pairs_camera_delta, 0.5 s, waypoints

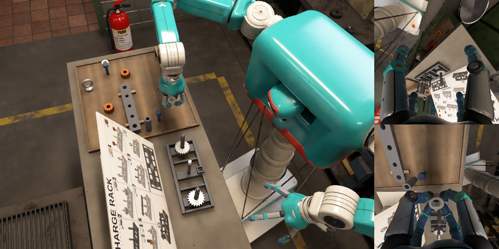R -51 -82 1043, -4 53 85, 86 45 -25, 22, tips 0 -18 122, 17 0 123, 0 17 123, -17 0 123. L 235 238 823, -38 31 87, 19 95 -25, 126, tips 0 73 123, 73 0 123, 0 -73 123, -73 0 123. Camera 1005, 3 -53 -85

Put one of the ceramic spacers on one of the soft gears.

R: position x=+66 y=+157 z=-105 rotation rx=-0.4 ry=+0.1 rz=-0.1 grip=-14 thumb thumb_x=+0 thumb_y=+15 thumb_z=-8 index index_x=-22 index_y=+0 index_z=-13 middle middle_x=+0 middle_y=-23 middle_z=-13 ring ring_x=+23 ring_y=+0 ring_z=-13 | L: position x=+0 y=+0 z=+0
